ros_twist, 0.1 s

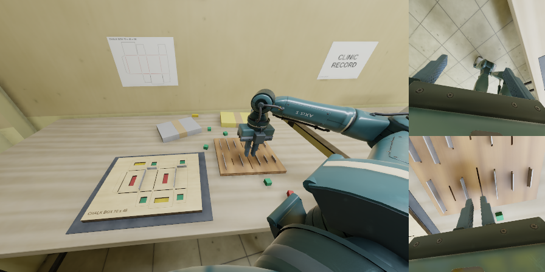R 333 -421 71, 0 1 -100, -51 -86 -1, 15. L 360 369 127, 0 0 -100, 30 -95 0, 110. Base. Head -34 35. Camera 102 -50 426, 68 -46 -57, -56 -83 0

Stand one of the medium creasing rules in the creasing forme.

right_twist: {linear: {x: -0.041, y: -0.108, z: -0.021}, angular: {x: 0.00, y: 0.00, z: 0.00}}
right_gripper: {position: 0.015}
left_twist: {linear: {x: 0.000, y: 0.000, z: 0.000}, angular: {x: 0.00, y: 0.00, z: 0.00}}
left_gripper: {position: 0.110}
cmd_vel: {linear: {x: 0.000, y: 0.000}, angular: {z: 0.00}}
head: {pan: 0.00, tilt: 0.00}
